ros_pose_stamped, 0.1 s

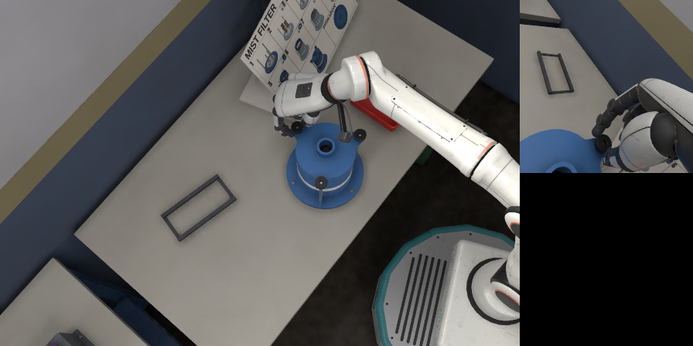R 652 -204 1053, 0 0 -100, 100 9 0, 0, tips 2 53 177, 39 82 178, 10 63 99, -14 59 88, -31 58 80. Camera 474 298 2308, 18 -27 -95, -95 -29 -9
pose: {position: {x: 0.6522, y: -0.2037, z: 1.0526}, orientation: {x: -0.675, y: -0.738, z: 0.001, w: 0.002}}
gripper: {position: 0.0000}
thumb: {thumb_x: 0.0024, thumb_y: 0.0534, thumb_z: 0.1765}
index: {index_x: 0.0385, index_y: 0.0823, index_z: 0.1775}
middle: {middle_x: 0.0097, middle_y: 0.0629, middle_z: 0.0988}
ring: {ring_x: -0.0144, ring_y: 0.0588, ring_z: 0.0884}
little: {little_x: -0.0311, little_y: 0.0577, little_z: 0.0801}

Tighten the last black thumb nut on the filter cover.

pose: {position: {x: 0.6524, y: -0.2036, z: 1.0525}, orientation: {x: -0.675, y: -0.738, z: 0.001, w: 0.002}}
thumb: {thumb_x: 0.0100, thumb_y: 0.0596, thumb_z: 0.1759}
index: {index_x: 0.0347, index_y: 0.0769, index_z: 0.1760}
middle: {middle_x: 0.0097, middle_y: 0.0629, middle_z: 0.0980}
little: {little_x: -0.0308, little_y: 0.0577, little_z: 0.0796}
